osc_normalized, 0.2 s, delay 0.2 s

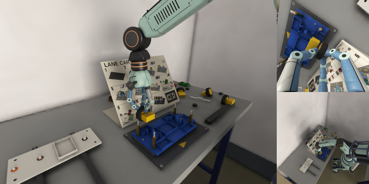R 496 2 109, -7 1 -100, 93 -37 -7, 15, tips 0 -22 147, 10 7 144, -10 7 144. Base. Camera 282 426 360, 44 -82 -37, -88 -47 0

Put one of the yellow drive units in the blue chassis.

[0.005, 0.008, -0.033, 0.000, 0.000, 0.000, 1.00, 0.000, 0.000, 0.000, 0.000, 0.000, 0.000, 0.000, 0.000, 0.000, 0.000, 0.000, 0.000]
